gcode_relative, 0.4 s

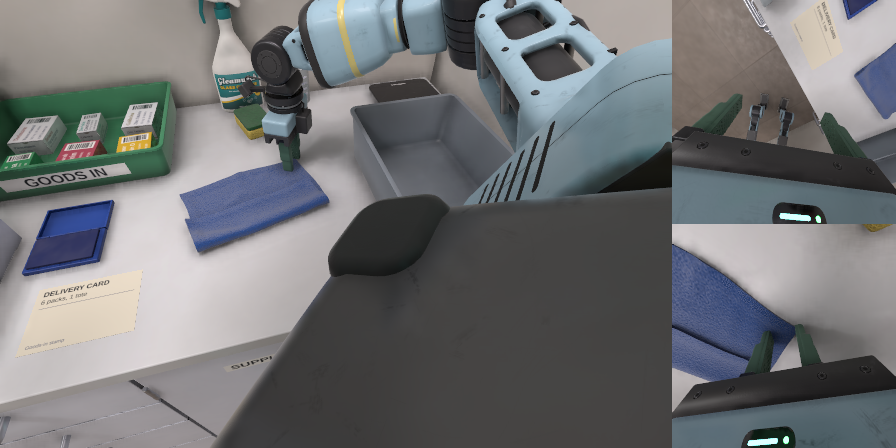R 544 -503 18, 1 0 -100, 26 -97 0, 32. L 499 -3 272, 0 0 -100, 0 -100 0, 110. Camera 183 -67 450, 33 -57 -75, -86 -50 0

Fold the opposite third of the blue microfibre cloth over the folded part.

T1 G91 G1 X0.0 Y-0.1 Z-5.2
